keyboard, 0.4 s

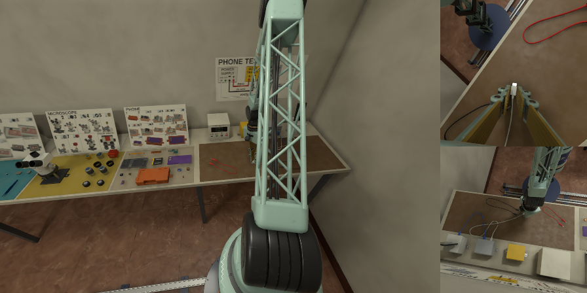R 230 804 712, 11 98 -15, -60 19 78, 19. Base. Camera 830, 0 69 72, 100 0 0

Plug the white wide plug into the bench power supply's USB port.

> f2 s2 i3 j2 x4
